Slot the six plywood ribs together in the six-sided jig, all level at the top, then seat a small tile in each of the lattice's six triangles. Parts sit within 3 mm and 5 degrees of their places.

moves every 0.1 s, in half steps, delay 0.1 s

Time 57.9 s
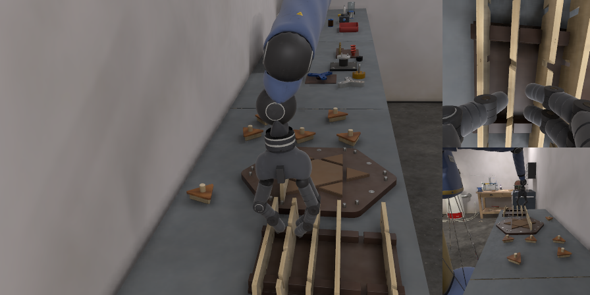C523 R527645478508600498597492478020t500478676i515521678m485521678e565511567

hold
R502498501
hold
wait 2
R502502500
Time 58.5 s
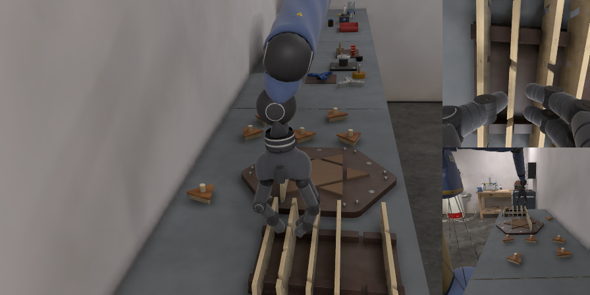C523 R527645478508600498597492478020t500478676i515521678m485521678e565511568

R502510500
R501522498500500502500
R500530498
R500524498
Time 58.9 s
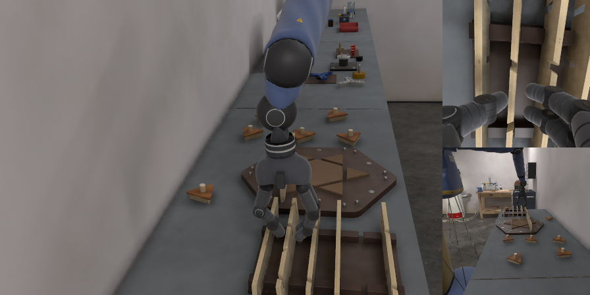C523 R527649478507600498597493478020t500478676i515521678m485521678e565513567

R501512498
R504504499
hold
hold
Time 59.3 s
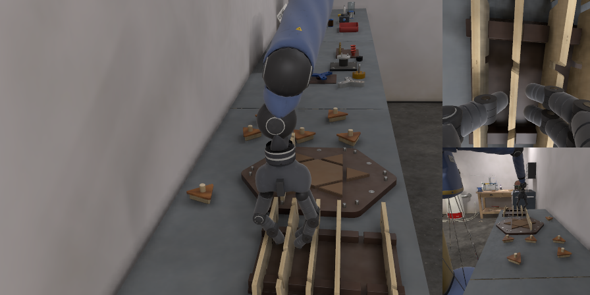C523 R526652478507600498597493478020t500478676i515521678m485521678e565516566

R502498500t500504500i500497500m500496500
Rt500505500i500496500m500495500
hold
Rt500505500i500496500m500495500
Rt500505500i500496500m500495500
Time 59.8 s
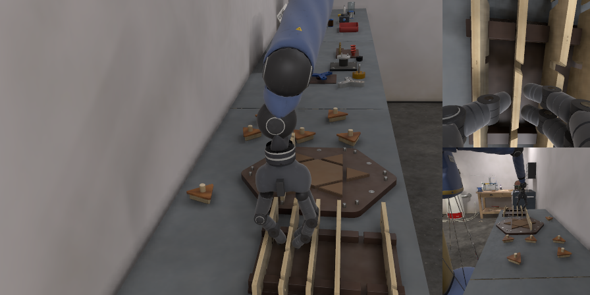C523 R526652478507600498597493478013t500482676i515517678m485517678e565516566

Rt500505500i500496500m500495500
Rt500500501i500496500m500499500
Rt500504498i500498499m500496498
Rt500513493i500491496m500489495
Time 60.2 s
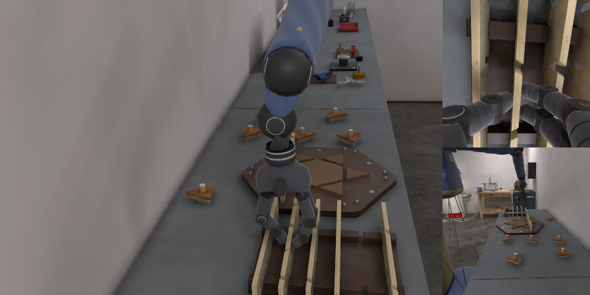C523 R526652478507600498597493478006t500485677i515514678m485514679e565516566

Rt500523488i500485493m500483492
Rt500524487i500483492m500481491
Rt500523488m500481492
hold
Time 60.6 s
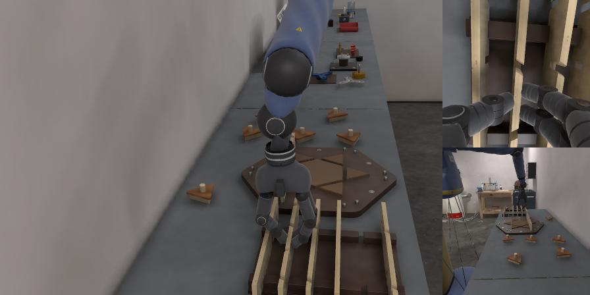C523 R526652478507600498597493478003t500488676i515513677m485513677e565516566

hold
R502488500
R502474500
R502446500
R502422500
